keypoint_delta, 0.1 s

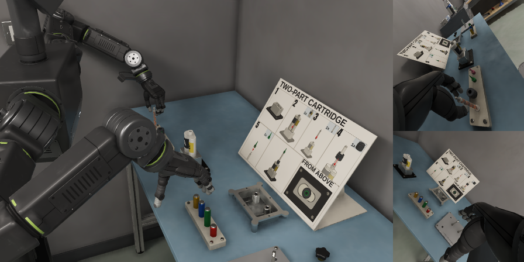R -33 489 601, 0 100 0, 85 0 53, 81, tips 13 -10 103, 18 89 104, 3 90 105, -11 90 102, -24 88 86. L -162 672 1315, 0 100 0, -79 0 62, 26, tips 13 -21 104, 20 -59 105, 5 -60 105, -8 -34 55, -18 -33 49. Camera 772, 0 50 87, 100 0 0

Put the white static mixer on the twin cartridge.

R500500500t500500500 L499514500503501498496501504t500498500i500501500m500502500r500500500l500500500
